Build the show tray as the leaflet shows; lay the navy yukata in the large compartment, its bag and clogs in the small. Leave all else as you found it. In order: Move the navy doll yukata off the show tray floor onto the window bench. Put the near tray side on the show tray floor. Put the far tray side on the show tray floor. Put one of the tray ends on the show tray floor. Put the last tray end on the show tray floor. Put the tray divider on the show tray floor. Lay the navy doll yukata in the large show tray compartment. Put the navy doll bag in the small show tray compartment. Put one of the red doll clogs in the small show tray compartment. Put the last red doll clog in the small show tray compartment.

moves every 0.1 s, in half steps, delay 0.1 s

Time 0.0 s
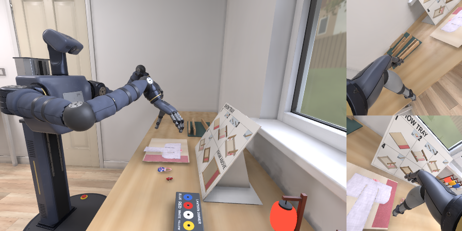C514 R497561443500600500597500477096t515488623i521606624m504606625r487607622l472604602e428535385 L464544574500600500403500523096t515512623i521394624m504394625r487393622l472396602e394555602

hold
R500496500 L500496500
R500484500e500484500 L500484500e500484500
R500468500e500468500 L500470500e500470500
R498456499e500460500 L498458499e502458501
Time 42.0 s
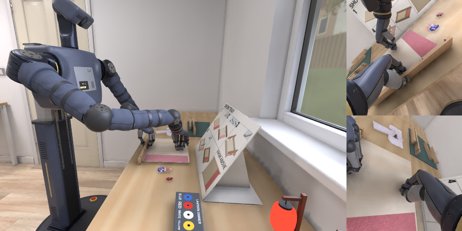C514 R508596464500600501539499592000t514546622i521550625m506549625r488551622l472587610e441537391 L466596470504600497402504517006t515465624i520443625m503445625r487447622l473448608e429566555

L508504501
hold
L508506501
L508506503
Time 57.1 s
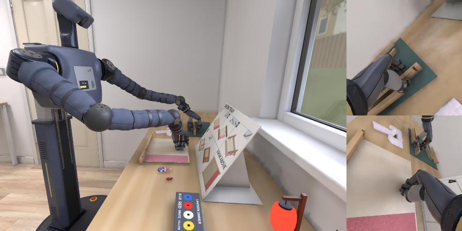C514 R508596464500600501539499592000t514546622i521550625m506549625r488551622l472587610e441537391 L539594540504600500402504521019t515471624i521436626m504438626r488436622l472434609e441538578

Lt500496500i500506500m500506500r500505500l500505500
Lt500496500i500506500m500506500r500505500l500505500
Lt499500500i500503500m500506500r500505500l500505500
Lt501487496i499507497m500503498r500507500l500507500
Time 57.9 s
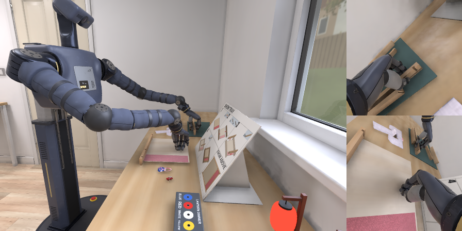C514 R508596464500600501539499592000t514546622i521550625m506549625r488551622l472587610e441537391 L539594540504600500402504521006t516465624i521443625m504445626r488447622l472448609e441538578

Lt503467484r501507497
Lr500505497
Li504522491r500502499
hold
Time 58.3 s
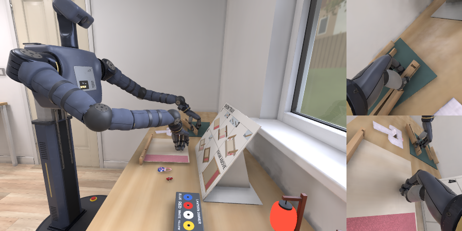C514 R508596464500600501539499592000t514546622i521550625m506549625r488551622l472587610e441537391 L539594540504600499402504521004t518464623i516443625m504446625r488451620l473448609e441538578

Lt500469485i503523490
hold
Lt498469485
Li498522490
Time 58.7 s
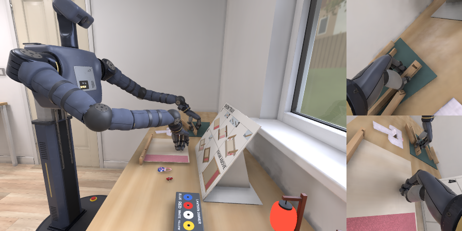C514 R508596464500600501539499592000t514546622i521550625m506549625r488551622l472587610e441537391 L539594540504600500402504521005t520464624i522442626m505446625r488450621l473448609e441538578

hold
hold
L506504500t496468484
L509504499500502500500
L513502498
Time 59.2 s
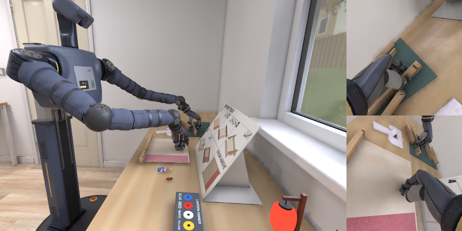C514 R508596464500600501539499592000t514546622i521550625m506549625r488551622l472587610e441537391 L540594540504600500402504521005t519464624i522443626m505446625r488449621l473448609e441538578

L519502500
L523502500500502500500
L526502499500504500500t495468484m500510495
L524500498
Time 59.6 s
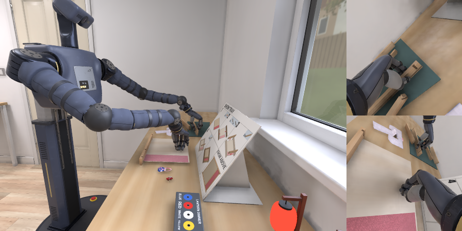C514 R508596464500600501539499592000t514546622i521550625m506549625r488551622l472587610e441537391 L542594540504600500403504522005t519464624i522443626m505446625r488449621l473448609e444538576

L519502500500502500500
L515502501
L511502500
Lt494469485r501504498
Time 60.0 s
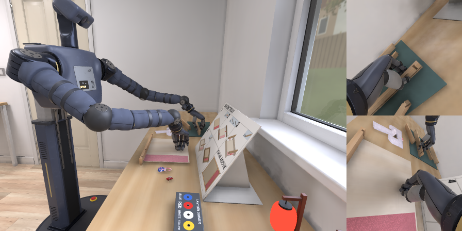C514 R508596464500600501539499592000t514546622i521550625m506549625r488551622l472587610e441537391 L547594540505600500403505525005t518464624i522443626m504446625r488449621l473448609e447539573

L504502499
hold
hold
hold
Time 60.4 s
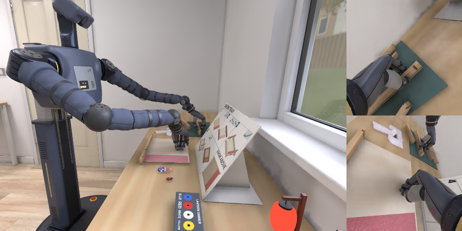C514 R508596464500600501539499592000t514546622i521550625m506549625r488551622l472587610e441537391 L547594540505600500403505524005t518465624i522443626m504446625r488448621l473448609e447539572

Lt496483494i499511496m500505498r500502499
Lt500499500i500501500m500501500r500501500
Lt500501500i500498500m500498500r500498500l500498500
Lt500502500i500497500m500497500r500497500l500497500
Lt499502499i500496499m500496499r500496500l500495500
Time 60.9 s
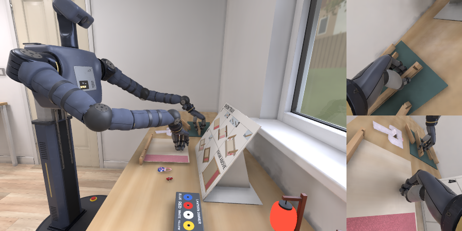C514 R508596464500600501539499592000t514546622i521550625m506549625r488551622l472587610e441537391 L547594540505600500403505524009t518467625i522442626m504445626r488448622l473448609e447539572

Lt499507500i500492500m500491500r501492499l500488500
Lt498508500i500491500m500489500r500488500
Lt498505500i499494500r500488500l499488500
Lt498502500l500492500
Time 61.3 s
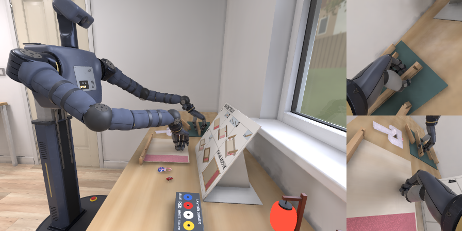C514 R508596464500600501539499592000t514546622i521550625m506549625r488551622l472587610e441537391 L547593540505600500403505525023t517473624i522434626m504436625r488439621l473437609e447539572

Ll500495500
hold
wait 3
L502502505
L502502511
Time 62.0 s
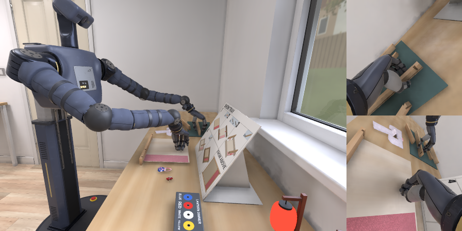C514 R508596464500600501539499592000t514546622i521550625m506549625r488551622l472587610e441537391 L547593540505600500403505524028t515475624i521432626m504432625r488431621l473429609e447539573

L504502523
L504504536
L504502546
L505502557
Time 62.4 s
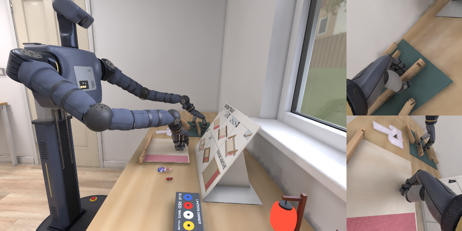C514 R508596464500600501539499592000t514546622i521550625m506549625r488551622l472587610e441537391 L547593544505600500403505525028t515475624i521432626m504432625r488431621l473429609e446538574

L505502563
L503504563499498502500
L502504558
L503504550
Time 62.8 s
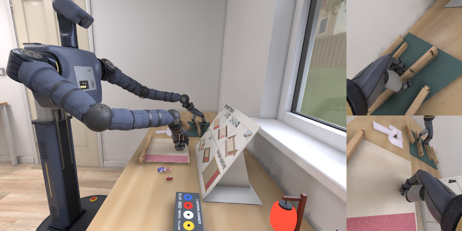C514 R508596464500600501539499592000t514546622i521550625m506549625r488551622l472587610e441537391 L548593558504600499403504524028t515475624i521432626m504432625r488431621l473429609e445536577

L503506539
L503506527
L503504516
hold
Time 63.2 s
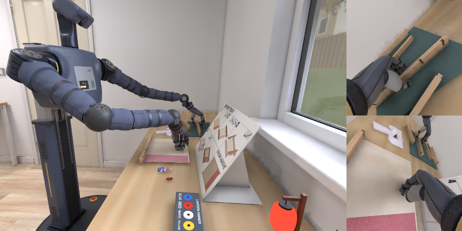C514 R508596464500600501539499592000t514546622i521550625m506549625r488551622l472587610e441537391 L548594567504600499403504524028t515475624i521432626m504432625r488431621l473429609e445535577

hold
hold
Lt500495500i500506500m500505500r500504500l500505500
hold
Li500506500m500505500r500504500l500505500
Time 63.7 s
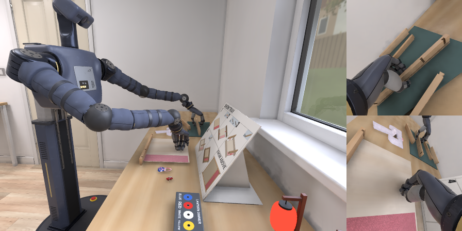C514 R508596464500600501539499592000t514546622i521550625m506549625r488551622l472587610e441537391 L548594568504600499403504524023t515473624i521434626m504434625r488433621l473432609e445535577

Lt500496500i500506500m500505500r500504500l500505500
Li500506500m500505500r500504500l500505500
Lt500497500i500507499m500505499r500504500l500505500
Lt499496500i500507499m500505499r500504500l500505500
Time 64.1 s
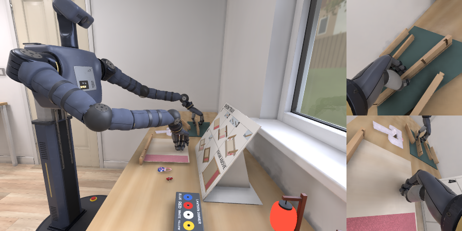C514 R508596464500600501539499592000t514546622i521550625m506549625r488551622l472587610e441537391 L548594567504600499403504524012t516468624i521441626m504440625r488438621l473438609e445535577

Lt499501500i500501499m500505500r500504500l500505500
Lr500504500l500505500
Lm500504500r500505500l500505500
Lt501492498i500503499m500501499r500507500
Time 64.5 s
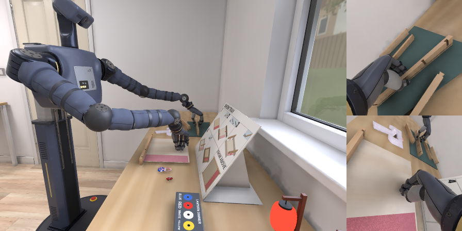C514 R508596464500600501539499592000t514546622i521550625m506549625r488551622l472587610e441537391 L548594567504600499403504524011t515470625i521443625m504445625r488443621l472445609e445535577

Lt502478493i499510497m500504498
Lt504467486i499516493m500507496
Lt504465484i499519492m500510495r501505498
Li499520491r501506497l500501500
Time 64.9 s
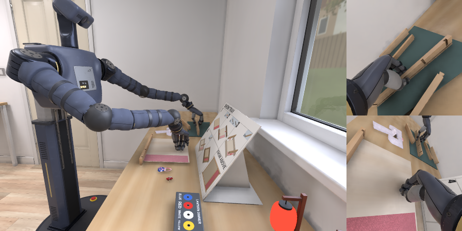C514 R508596464500600501539499592000t514546622i521550625m506549625r488551622l472587610e441537391 L548594567504600499403504524006t516466624i521443625m504445625r488448622l472447609e445535577

Lm501510495
Li496520491
Lt502467484
hold
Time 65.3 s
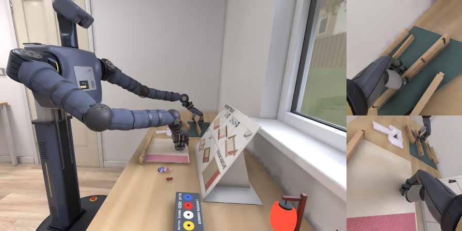C514 R508596464500600501539499592000t514546622i521550625m506549625r488551622l472587610e441537391 L548594567504600499403504524006t517466624i523443625m504447625r488449621l472448609e445535577

hold
hold
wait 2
R498514495 L502494501
R496502494 L504482501t500466483i494521490
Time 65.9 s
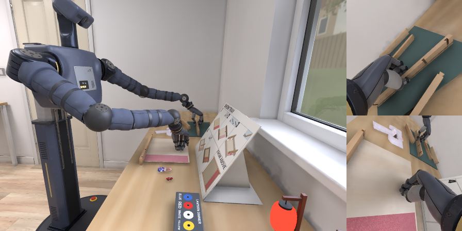C514 R508596464500600501539499592000t514546622i521550625m506549625r488551622l472587610e441537391 L548593567504600499403504524006t518466624i525444625m504447625r488449621l472448609e445535577

R495482496497502501500m499491495 L502466501
R492462497498504499500 L499452497
R479462493501510498500 L492442487
R462478486500518500500 L486442474500498500500
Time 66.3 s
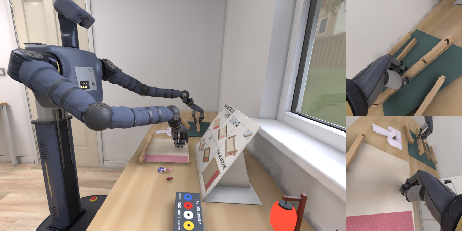C514 R507590463500600500542500591000t513547622i521551625m504549625r488551622l472587610e441535388 L548586567504600499403504524006t517466624i524444625m504447625r488449621l472448609e444532580

R455492484500520500500 L478462454
R455498484500522500500 L471484440
R454502486499522502500 L469498433500498500500t499466484
R454502486499522502500 L469502433e488498510
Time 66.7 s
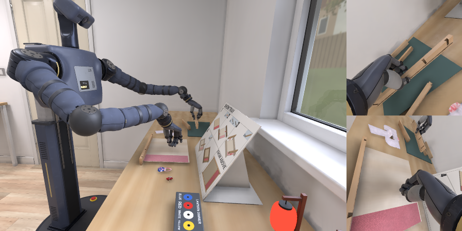C514 R497589460500600500556500583000t513547622i521551625m503549625r488551622l472587610e436536378 L543579557504600500403504522006t517466624i524444625m504447625r488449621l472448609e441529584

R454502486500522500500e474510467 L467504433
R454502486500522500500 L467502433
R454502486500522500500 L468502431500498500500i495522489
R454504486500522500500 L468502429
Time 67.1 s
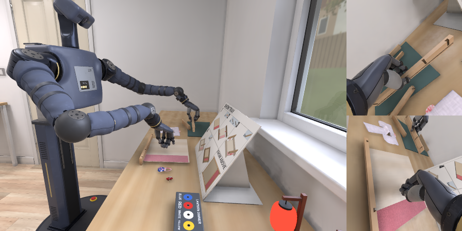C514 R487589457500600500569500573000t513547622i521551625m503549625r488551622l472587610e430538371 L536579542504600500402504521006t517466624i524444625m504447625r488449621l472448609e439529585

R462506486500520500500 L468500429
R470510489499516502500 L470500430
R481516493 L474500431500498500500
R494520498 L479500429
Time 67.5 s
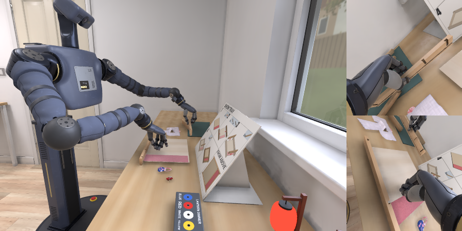C514 R479590454500600500578500563000t513547622i521551625m503549625r488551622l472587610e424543367 L529579526505600500402504520006t517466624i523444625m504447625r488449621l472448609e440533582

R501516498500500500500 L486500427
L491504424
L495508426
L497508427t499467484i497522489
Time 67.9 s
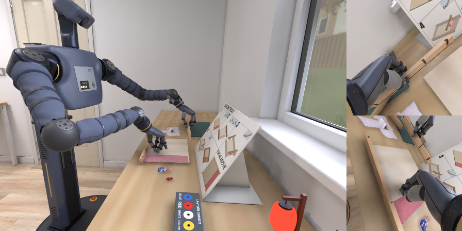C514 R479593454500600500578500562000t513547622i521551625m503549625r488551622l472587610e423544367 L526580510504600500402504520006t517466624i523444625m504447625r488449621l472448609e444540575

L499506427
L499504427
L497504427
L497504427t499467484i500521490m501510495
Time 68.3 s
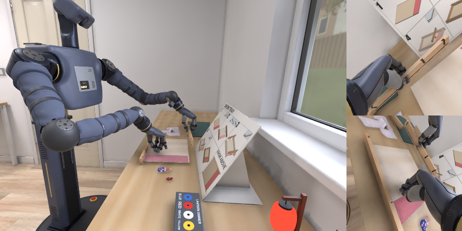C514 R479593454500600500578500562000t513547622i521551625m503549625r488551622l472587610e423544367 L526581494504600500402504520006t515466624i519444625m504447625r488450621l472448609e449546563

L497504427
L499504427e524510447
L498508429i498522489
L500512434
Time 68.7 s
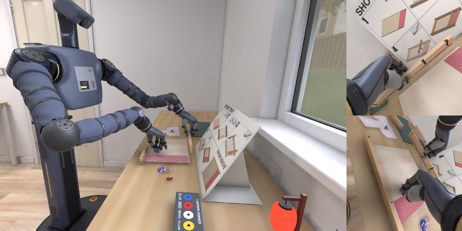C514 R479593454500600500578500563000t513547622i521551625m503549625r488551622l472587610e423544367 L525582478504600500402504520006t515466624i522444625m503447625r488449621l472448609e454549551

L504526453
L506538477
L505538493
L504526499
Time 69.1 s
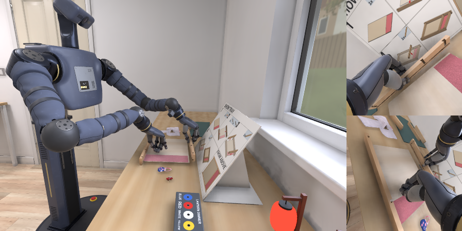C514 R479593454500600500578500563000t513547622i521551625m503549625r488551622l472587610e423544367 L526589469504600500402504520006t515466624i519444625m503447625r488449621l472448609e456552542

L504512501
R498500499
hold
hold
L500500500
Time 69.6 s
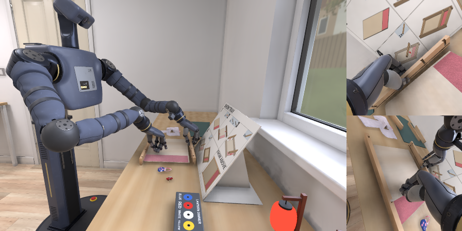C514 R479593454500600500578500563000t513547622i521551625m503549625r488551622l472587610e423544367 L527591469504600500402504520006t515466624i519444625m503447625r488449621l472448609e455553541

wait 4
L498498499
L496496499
hold
hold
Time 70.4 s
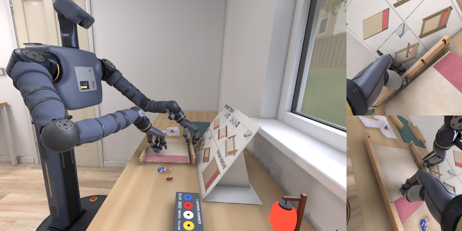C514 R479593454500600500578500563000t513547622i521551625m503549625r488551622l472587610e423544367 L526591469504600500402504520006t515466624i519444625m503447625r488449621l472448609e455553541

hold
L498500499
R502500501 L498502499
R502502501 L496504499498502499500t499467485r500504498
R500504500 L495504496
R497504501 L495506496497502501500
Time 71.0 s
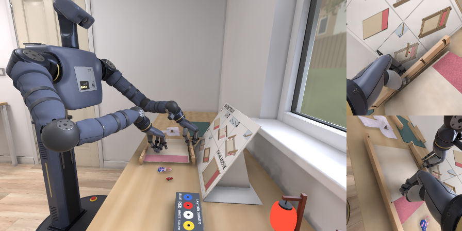C514 R479593454500600500578500562000t513547622i521551625m503549625r488551622l472587610e423544367 L526592469505600499402505520006t515466624i519444625m503447625r488449621l472448609e455553541

R498506499 L493508495497504501500
R500506500 L496510499
R500504500 L498510499
R500502500
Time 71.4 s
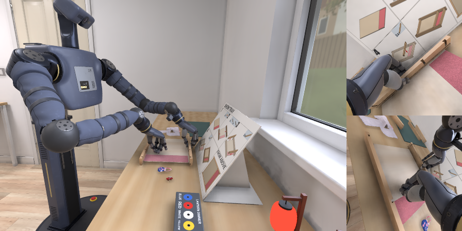C514 R479594454500600500578500563000t513547622i521551625m503549625r488551622l472587610e422545367 L525593468504600498403504522006t514466624i519444625m503447625r487449621l472448609e454554542

R500502500 L500504500
hold
hold
hold
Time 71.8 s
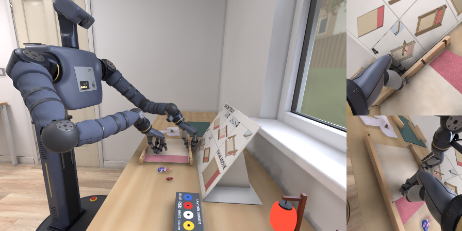C514 R479595454500600500578500563000t513547622i521551625m503549625r488551622l472587610e422545368 L525595468504600498403505522006t514466624i519444625m503447625r487449621l472448609e453554542

R500502500
R498508499
R498514499
R500514500
R498518499
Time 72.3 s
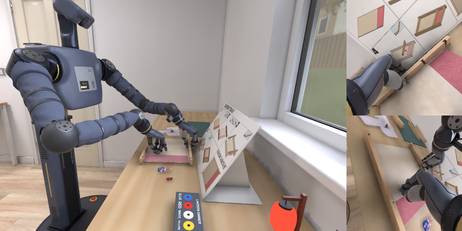C514 R479596454501600500578499563000t513547622i521550625m503549625r488551622l472587610e422545368 L525594468504600498403505522006t514466624i519444625m503447625r487449621l472448609e453554542

hold
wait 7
L502502501
L502504501t498467484r501503499
hold
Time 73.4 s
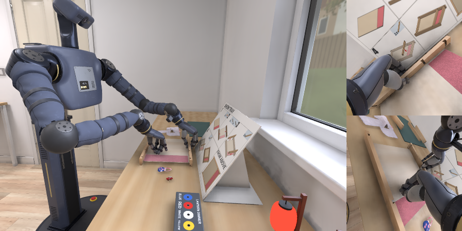C514 R479596454501600501578499563000t513547622i521549625m503549625r488551622l472587610e422546368 L525595468504600498403505522006t514466624i519444625m503447625r487449621l472448609e453554542

L501504498
L501504498
L502504501
L502506501
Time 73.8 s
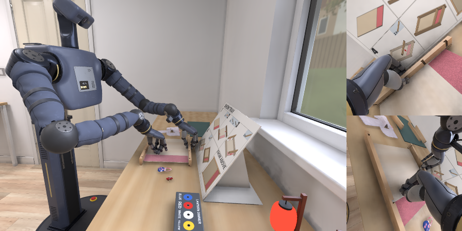C514 R479596454501600501578499563000t513547622i521549625m503549625r488551622l472587610e422546368 L525595468504600498403505522006t513466624i519444625m503446625r487448622l472448609e453555542

hold
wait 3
L500504500
Lt500468485r501505498
L499504502
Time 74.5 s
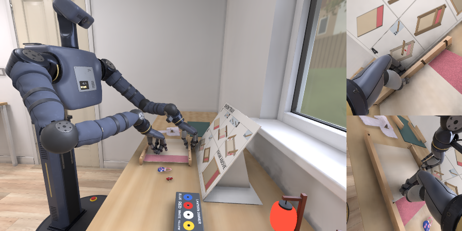C514 R479596454501600501578499563000t513547622i521549625m503549625r488551622l472587610e422546368 L525595468504600498403505522006t513466624i519444625m503446625r487448622l472448609e453555542

L497504501500498500500
hold
hold
L499502502499498502500
